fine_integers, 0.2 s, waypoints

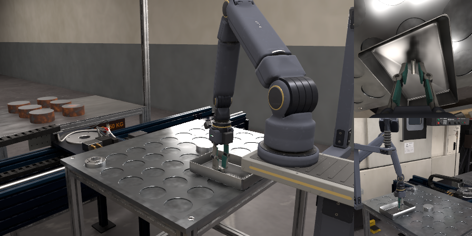R 422 -178 26, 0 0 -100, -33 -94 0, 26. Camera -172 654 456, 67 -70 -25, -72 -69 -1
42211,-17819,2589,-30932,5299,-55,2627

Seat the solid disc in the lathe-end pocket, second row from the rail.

42905,-18541,4589,-30962,5202,-66,2624
